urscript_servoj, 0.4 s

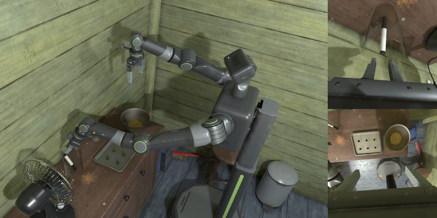R joints 122 -8 3 28 -115 34, 597 94 508, 0 0 -100, 0 -100 0, 110. L joints 61 29 37 11 -69 -162, 789 465 182, 48 25 -84, -46 89 0, 29. Torso joints 740. Camera 17 1193 1287, 26 -73 -62, -91 -41 9
servoj([2.1240, -0.1445, 0.0598, 0.4854, -2.0064, 0.5892]) # right
rq_move(0) # right
servoj([1.0601, 0.5072, 0.6387, 0.1960, -1.2104, -2.8205]) # left
rq_move(189) # left
set_torso([0.740])

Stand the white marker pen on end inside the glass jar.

servoj([2.1228, -0.1445, 0.0617, 0.4850, -2.0070, 0.5897]) # right
servoj([1.0831, 0.5479, 0.8412, 0.2176, -1.4375, -2.8082]) # left
rq_move(96) # left
